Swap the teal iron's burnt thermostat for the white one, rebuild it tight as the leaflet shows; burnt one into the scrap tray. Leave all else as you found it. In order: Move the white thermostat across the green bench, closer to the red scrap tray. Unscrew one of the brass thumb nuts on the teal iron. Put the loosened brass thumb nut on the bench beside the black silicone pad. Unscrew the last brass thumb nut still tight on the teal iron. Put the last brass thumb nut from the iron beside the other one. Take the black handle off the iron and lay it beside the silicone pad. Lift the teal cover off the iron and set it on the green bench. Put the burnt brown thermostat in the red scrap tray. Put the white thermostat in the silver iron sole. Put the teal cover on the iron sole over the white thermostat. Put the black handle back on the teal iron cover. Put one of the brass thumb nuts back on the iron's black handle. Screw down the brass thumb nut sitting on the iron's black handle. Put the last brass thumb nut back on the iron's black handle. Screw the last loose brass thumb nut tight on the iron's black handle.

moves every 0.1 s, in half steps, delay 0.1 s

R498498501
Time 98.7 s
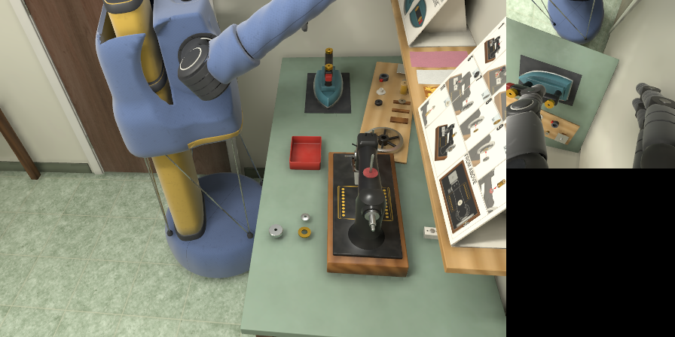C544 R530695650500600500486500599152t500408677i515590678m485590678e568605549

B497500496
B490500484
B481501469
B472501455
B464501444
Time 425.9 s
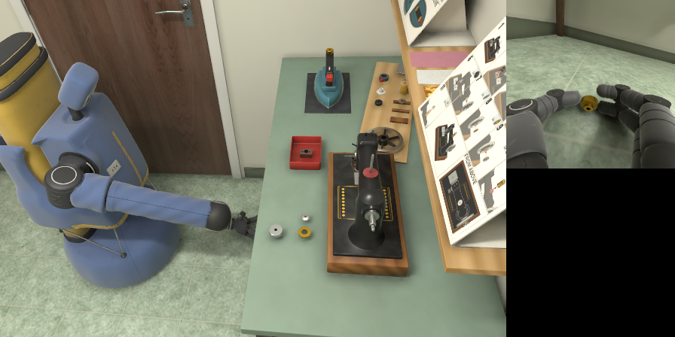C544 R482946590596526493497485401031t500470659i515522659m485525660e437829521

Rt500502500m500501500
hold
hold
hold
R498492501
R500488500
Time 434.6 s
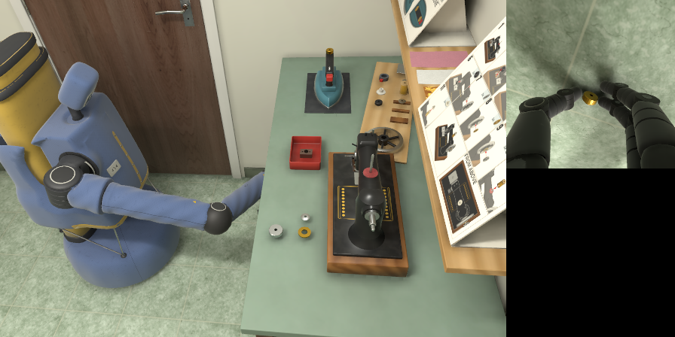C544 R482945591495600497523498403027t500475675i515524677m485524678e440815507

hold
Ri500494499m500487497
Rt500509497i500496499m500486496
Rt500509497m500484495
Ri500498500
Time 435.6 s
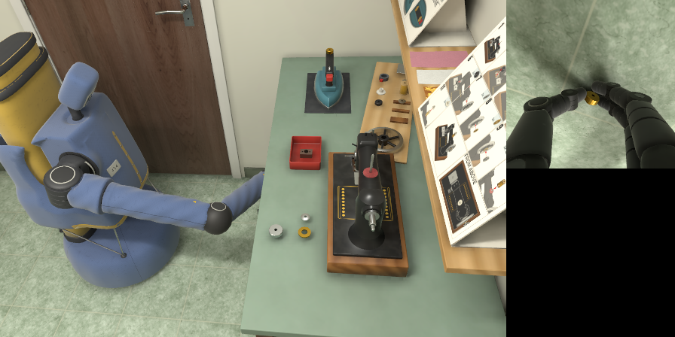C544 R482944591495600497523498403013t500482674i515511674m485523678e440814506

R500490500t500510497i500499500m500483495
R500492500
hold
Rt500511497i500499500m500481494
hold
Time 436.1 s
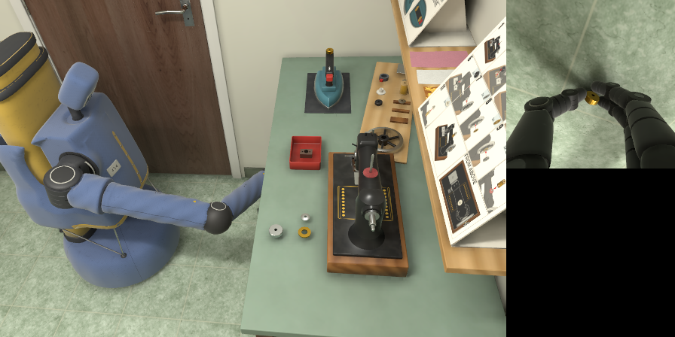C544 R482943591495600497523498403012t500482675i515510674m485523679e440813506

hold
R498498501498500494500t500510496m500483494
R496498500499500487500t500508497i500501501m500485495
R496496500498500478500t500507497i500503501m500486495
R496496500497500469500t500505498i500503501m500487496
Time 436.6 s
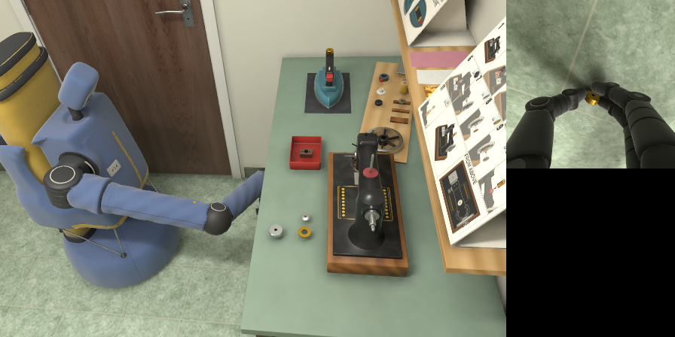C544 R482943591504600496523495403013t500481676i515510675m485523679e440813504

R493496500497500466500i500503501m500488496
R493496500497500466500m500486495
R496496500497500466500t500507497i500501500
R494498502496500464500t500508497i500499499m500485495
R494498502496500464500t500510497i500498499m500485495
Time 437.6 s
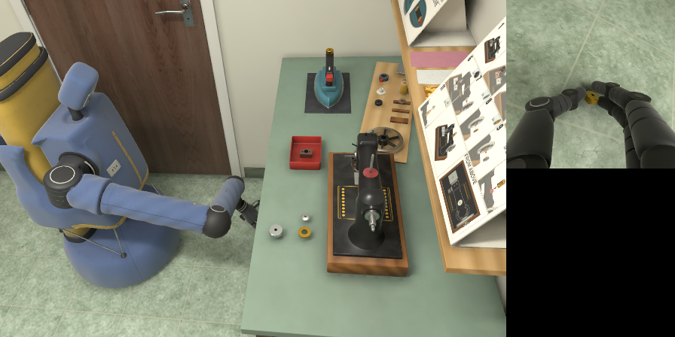C544 R480943591562578492514478403013t500481676i515509674m485522679e439815503

R494502502496500464500t500508497i500502501
R494502502496500464500t500507498m500487496
R494502499496500464500t500506498i500503501m500488496
R494502499496500464500t500505498
R496500500497500469500t500505498i500503501m500489496
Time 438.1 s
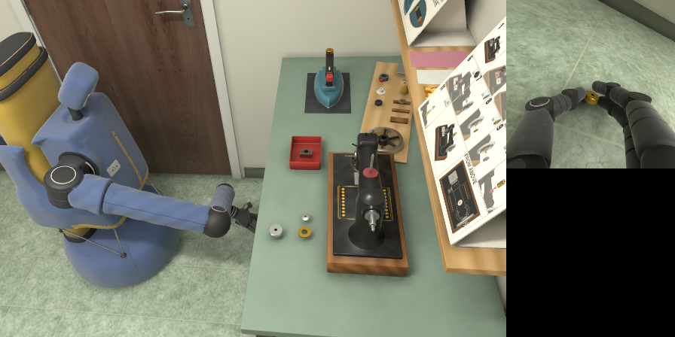C544 R479943591583555490507473404015t500480676i515512676m485523679e437826510

R497502502497500473500
R496502500499500479500t500506498i500501500m500488496
R497500499498500485500t500509497i500498500m500487496
Rt500510496i500497499m500486495
hold
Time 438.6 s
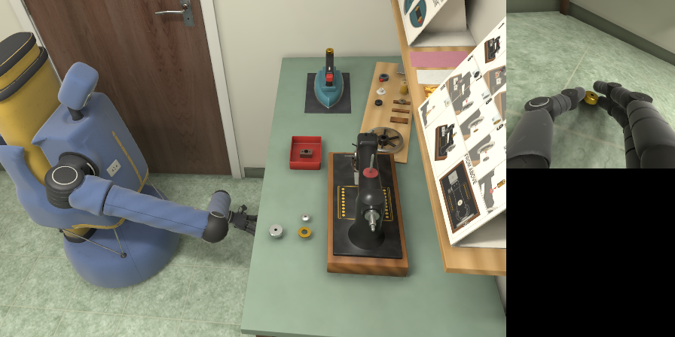C544 R479943591591541490502471404015t500480676i515512676m485522679e434835512

Rt500509497m500487496
hold
hold
R500500500
R500504500t500507497i500501500m500488496
R500506500t500507498i500502501
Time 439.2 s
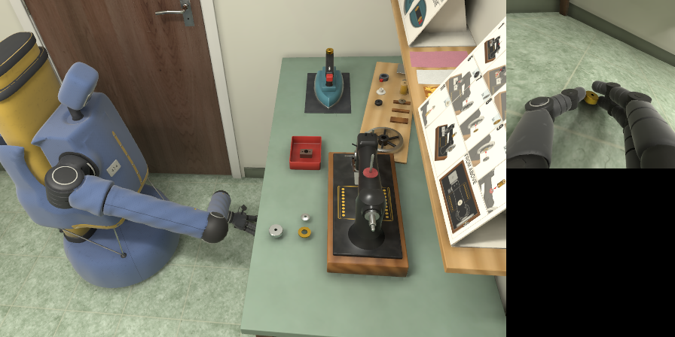C544 R479943591591540490502471404014t500480676i515511675m485522679e434835513

R500506500
R500504500m500487496
R500504500m500488496
R500504500t500506497m500489496
R498502501t500506498i500501500m500490497
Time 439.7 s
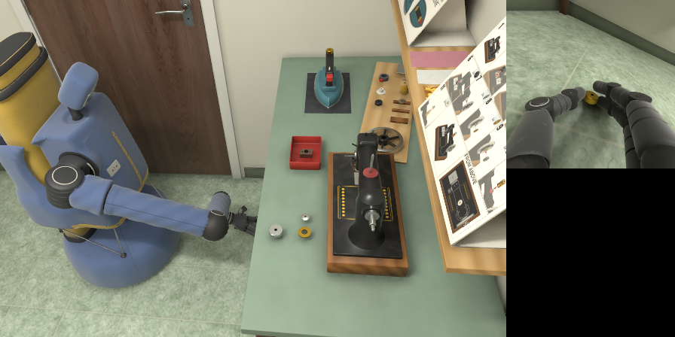C544 R479945591591540490502471404015t500480677i515513676m485522679e434835514

Rt500505498i500502500
Rt500507498i500501500m500488496
R500500500t500508497i500498500m500487496
Rt500510496i500497499m500486495
Ri500497499
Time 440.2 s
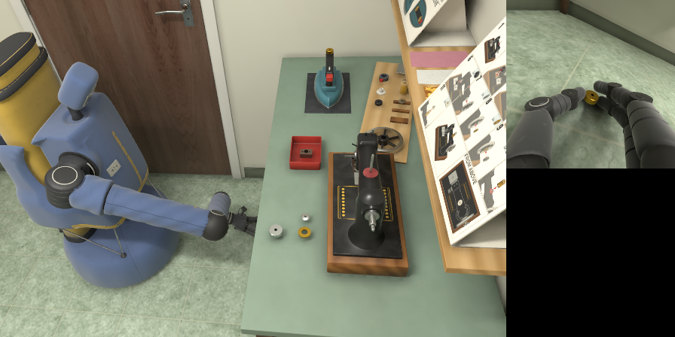C544 R479945591591540489502470404015t500480676i515513676m485522679e434835514

Rt500509497
Rt500507498m500490497
Rt500502499i500501500m500496499
R500500500t500499500m500501500
Rt500498500i500503501m500502500
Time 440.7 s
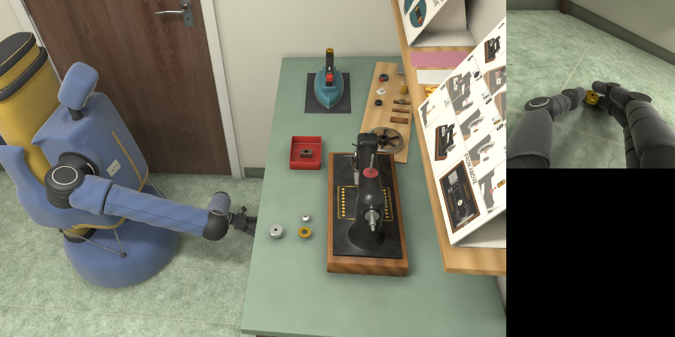C544 R479945591591540490502471404015t500480676i515511675m485523679e434835514

Rt500497500i500504501m500503500
Rt500496500i500505501m500503500
Rt500491500i500511501m500505499
Rt500490501i500511501m500502499
Rt500490501i500509501
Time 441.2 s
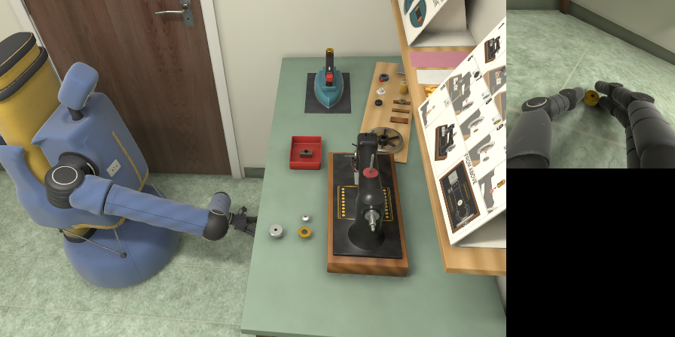C544 R479946591591540489502471404026t500476675i515520677m485528678e434835515

Rt500491502i500505501
R498500501500500500500t500491502
Rt500491502
Rt500491502
Rt500490502
Rt500490503
R499500503t500487502i500504500m500502500
R499498503t500486503
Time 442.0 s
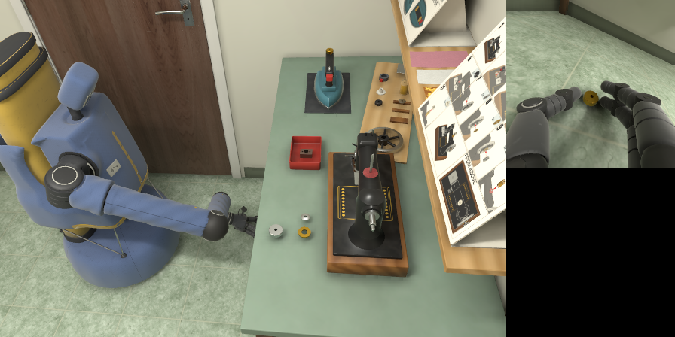C544 R479945591591540489502471404034t500471676i515527678m485528678e434835514

R499494503m500502500
R498488501t500488502
R500482500
R500482500501498509500t500501500
R500482500500496519500t500508499
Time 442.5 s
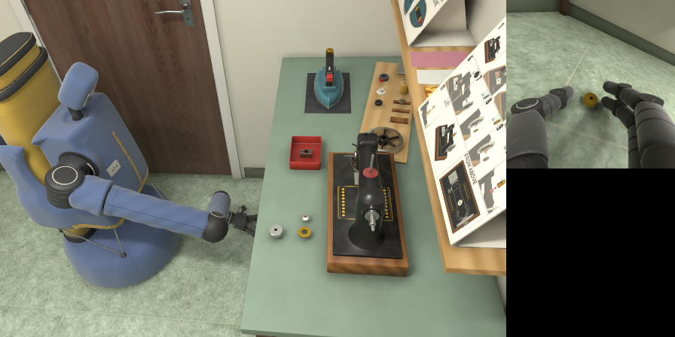C544 R479943591591541490502471404050t500458678i515531678m485530678e434833512

R504480500499496532500t500509499e533414496
R506480498499494543500t500507499e536386489
R506480498501494549500e533376481
R504482500500492552500e521394470
R504484500500492552500e510420460
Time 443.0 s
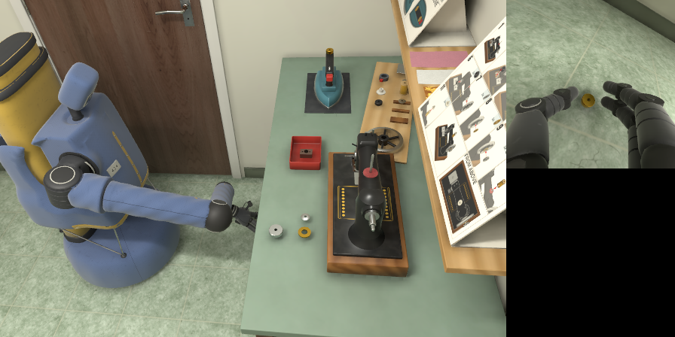C544 R479939590572569494516474405040t500468677i515531678m485530678e442808508

R506484498502492551500
R509484499502492551500
R507488500502492551500
R507488500502492551500
R506490498502492551500
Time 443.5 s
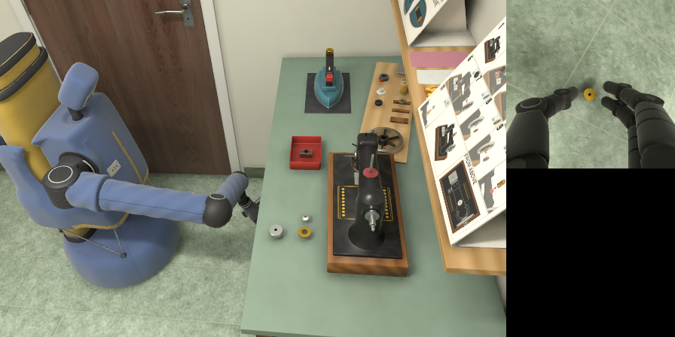C544 R480937590536593498532485407040t500468677i515531678m485530678e442797501

R506492498501492547500
R504496500500494538500
R504500502501496528500
R503500501500498519500
hold
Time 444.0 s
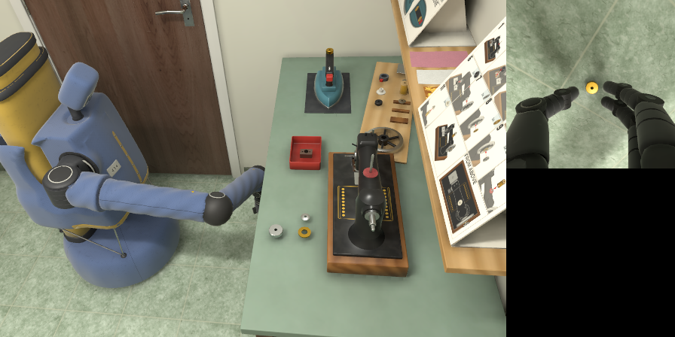C544 R480937590503600500540499409040t500468677i515531678m485530678e443797504

R502498499499500503500
hold
hold
R497516499
R497534499
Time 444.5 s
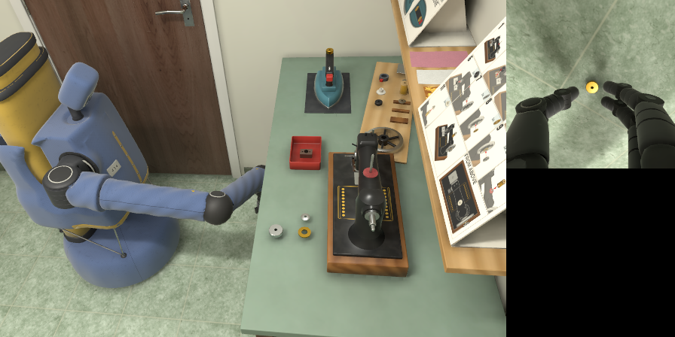C544 R481937590500600500541500409040t500468677i515531678m485530678e443798504

R499538498
R502526499
R500516500
R498510501
R500506500
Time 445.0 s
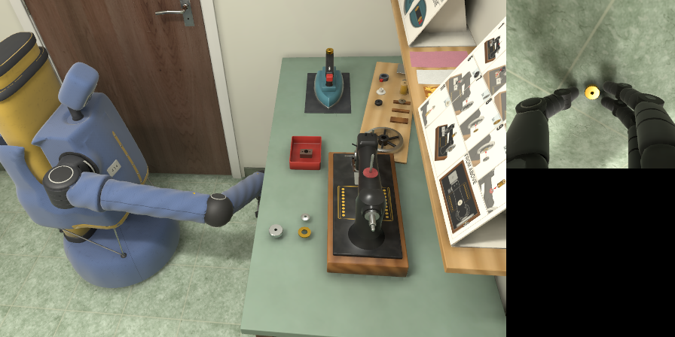C544 R480945590500600500541500409040t500468677i515531678m485530678e442803506

R502504499
hold
hold
Rt500509500i500492500m500492500
Rt500512500i500488500m500488500
Rt500505500i500497500m500497500
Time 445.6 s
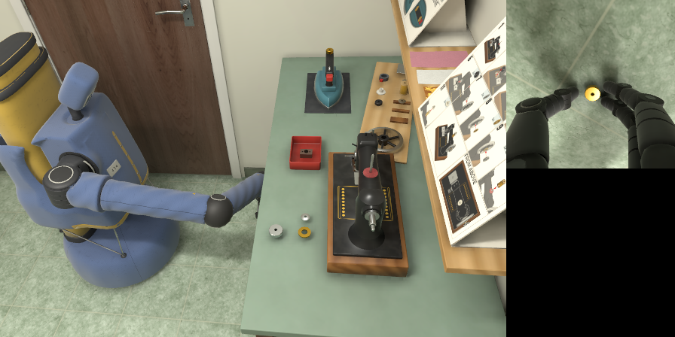C544 R480946590500600500541500409034t500470677i515527678m485527678e442803506

Rt500518493i500488496m500488496
Rt500533485i500477491m500477491
Rt500539478i500469486m500469486
R500492500t500533482i500473488m500471487
R500484500t500530484i500476490m500472488
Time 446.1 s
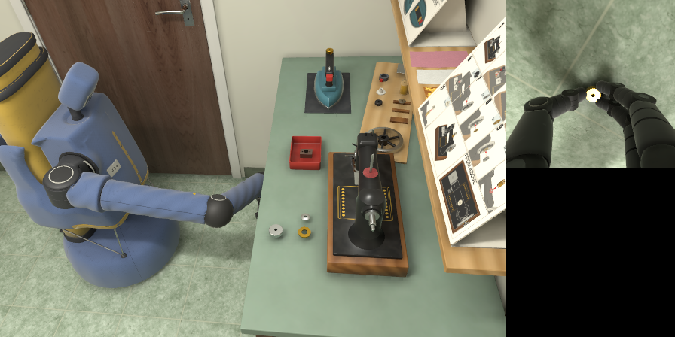C544 R480946590500600500541500409014t500483674i515518676m485520677e442803506

R500472500t500528485i500477490m500473488
R498462501t500527486i500478491m500474489
R497458502t500526487i500479492m500475490
R498460501
R500472500t500525488i500480492m500476490
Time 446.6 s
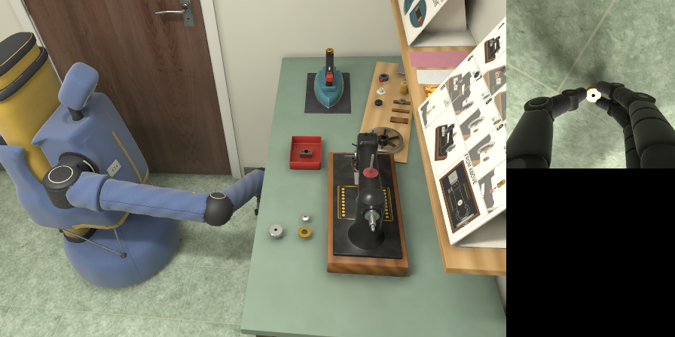C544 R480938590501600500540500409014t500483674i515518677m485520677e443797504

R500486500t500524489
Rt500523489i500481492m500477491
Rt500522489i500482492m500478491
Rt500522490i500483493m500479492
R496488500500498500500t500521491m500480492
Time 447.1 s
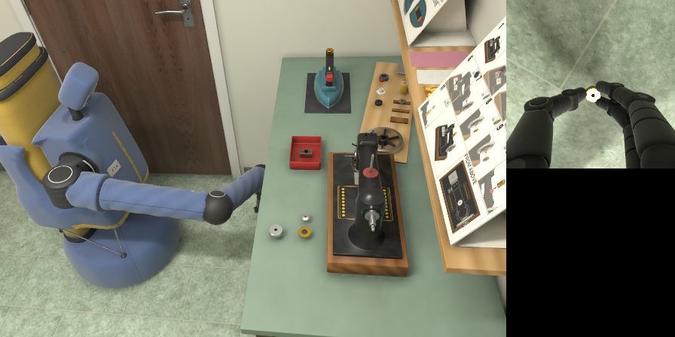C544 R480935590500600500541500409014t500482674i515518677m485520677e443796503

R491472501500494500500i500484494
R487452501500492500500t500520491
R482434505500488500500i500485494m500481493
R474418507498484501500
R468402509498482501500t500519492i500486495m500482493
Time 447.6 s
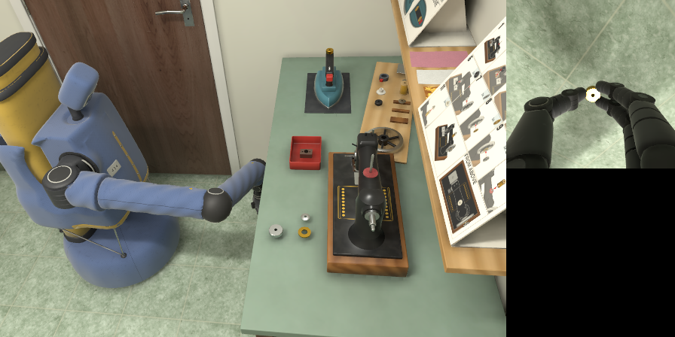C544 R476922591501600500549499413014t500482675i515518677m485519677e443786500

R465394508498482501500
R465390508499480503500t500518492
R466392510499480503500m500483493
R468394509501480502500i500487495
R469392510499480503500e491424496
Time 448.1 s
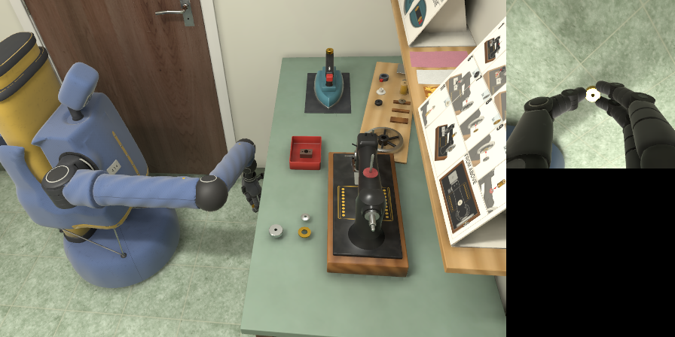C544 R466893593501600500564500423015t500481675i515518677m485519677e442766496

R471392511498482501500e489424502
R474388512498484501500e487422501
R473388510499484503500
R475386509499484503500
R477386505499484503500
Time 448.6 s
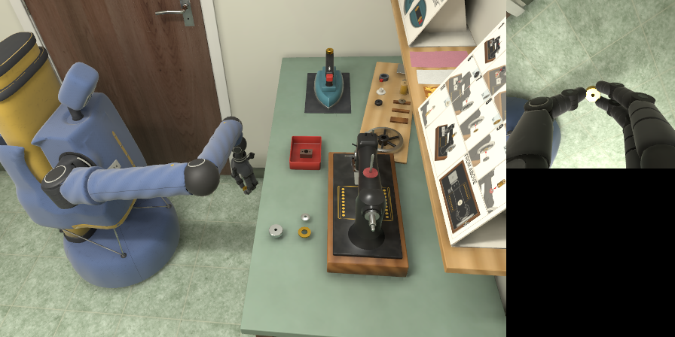C544 R459864595501600500575499434015t500481675i515518677m485519677e437744495

R478384507498484501500
R476384511498484501500t500517493
R474386514499484503500
R474392512499484503500
R473392510498484501500e468428501
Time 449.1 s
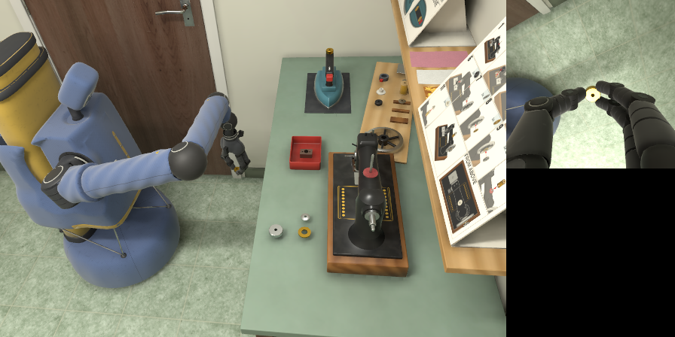C544 R452834597501600500584499446015t500481675i515518677m485519677e430725494

R475388509498486501500e463424502
R478390509499486503500
R478398509499486503500
R479410508500488500500e461434506
R485426507500490500500e447416510
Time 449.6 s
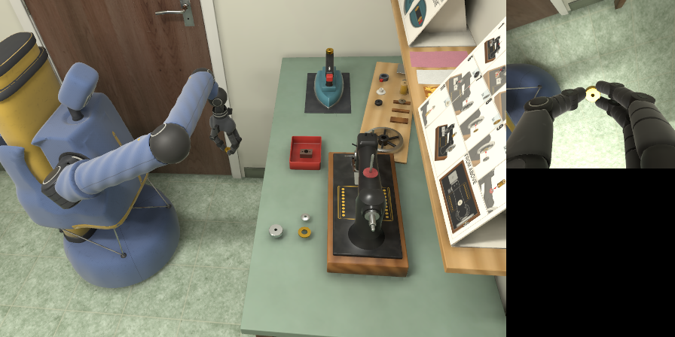C544 R446807599501600500590499457015t500481675i515518677m485519677e420706494

R489442505498492501500e445418514
R490458504498494501500e457440511
R494474502501496502500e472462504
R496484500501498502500e479472501
R497488502e482478505
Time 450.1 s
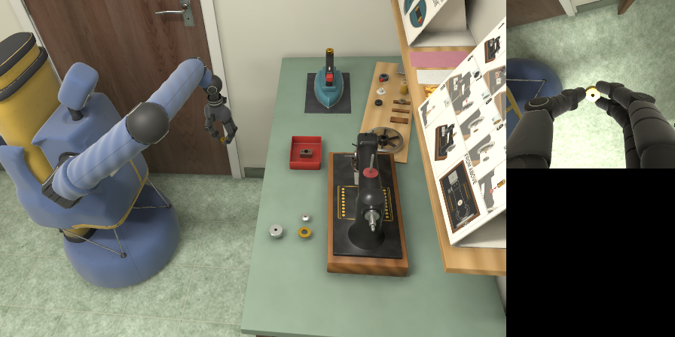C544 R444798600500600500593500462015t500481675i515518677m485519677e409690497

R497490502t500517493i500488495m500484494e483480506
Re486486504
hold
R501498502
hold
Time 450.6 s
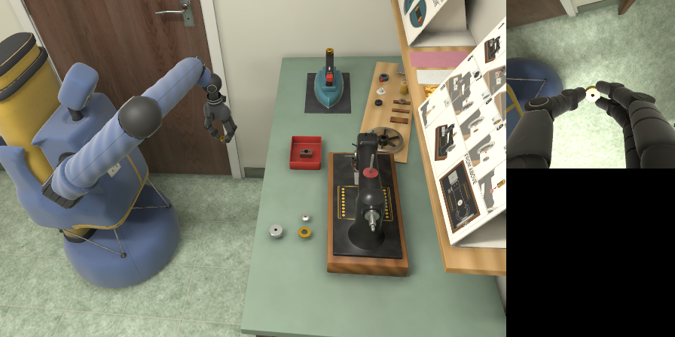C544 R444796600500600500593500462015t500481675i515518677m485519677e406686498

hold
hold
hold
R497498502
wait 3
R499496503
R499492503e503494501
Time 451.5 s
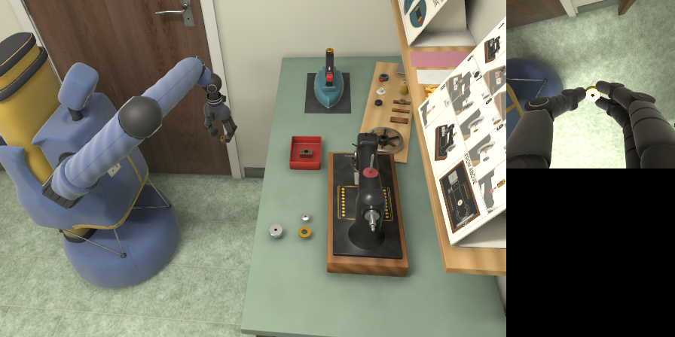C544 R444796600500600500593500462015t500481675i515518677m485519677e406686498

R498486501e503488501
R498478501e502482499
R498474501e502478499
R499466503e503470501
R499460503e503464501
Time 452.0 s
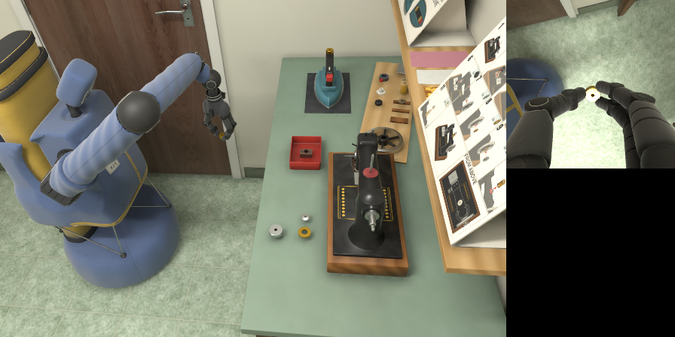C544 R444791600500600500593500462015t500481675i515518677m485519677e406680498

R498454501e502460499
R498450501e499458498
R500448500e499458498
R501452502e500460500
R499458503e503462501
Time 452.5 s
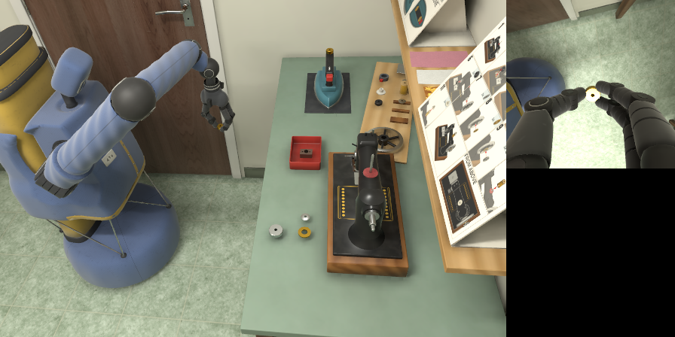C544 R444778600500600500593500462015t500481675i515518677m485519677e405669498

R498456501e503460501
R498456501e502460499
R499454503e502460499
R499458503e503462501
R498458501e502462499
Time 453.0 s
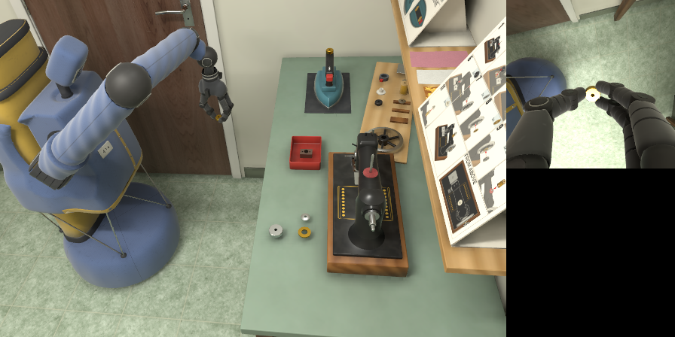C544 R444767600500600500593500462015t500481675i515518677m485519677e405657498

R498458501e502462499
R498458501e504462500
R499456503e504460500
R499454503e502458499
R498456501e502460499
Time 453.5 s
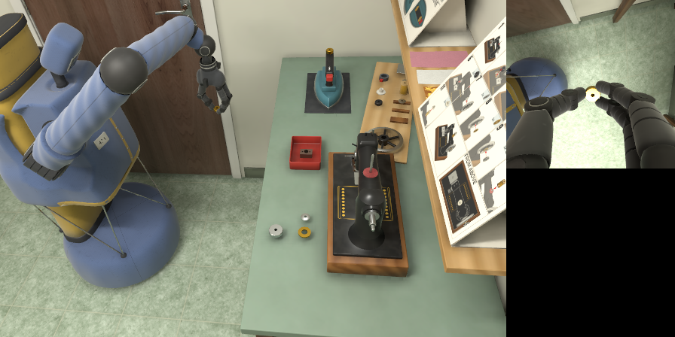C544 R444755600500600500593500462015t500481675i515518677m485519677e405646498

R498456501e502460499
R499454503e502460499
R499454503e502460499
R498456501e502460499
R498458501e503462501
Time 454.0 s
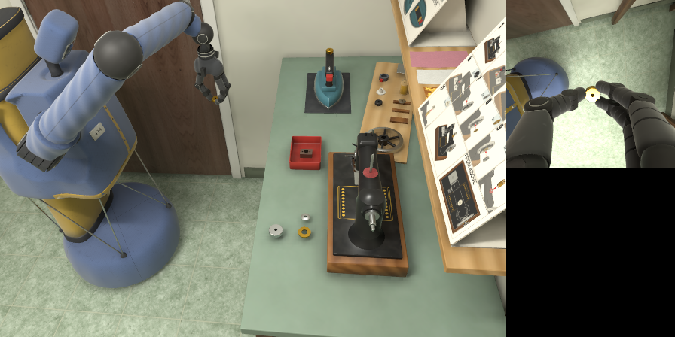C544 R444744600500600500593500462015t500481675i515518677m485519677e405634498

R499460503e503462501
R499456503e502462499
R498456501e502462499
R497456502e502462499
R498460504e503462501
